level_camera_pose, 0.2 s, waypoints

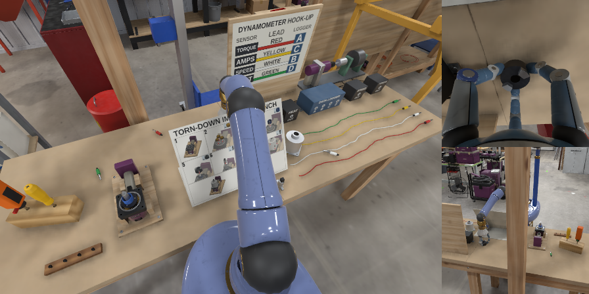R 31 715 699, 0 100 0, -98 0 19, 42, tips 0 -29 146, 25 14 146, -25 14 146. Base. Camera 733, 0 77 64, 100 0 0
R508679425500600500402500519042t500500500i500500500m500500500 B500500500

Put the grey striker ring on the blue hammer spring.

R508678425500600500402500519027t500520492i473485485m528485485
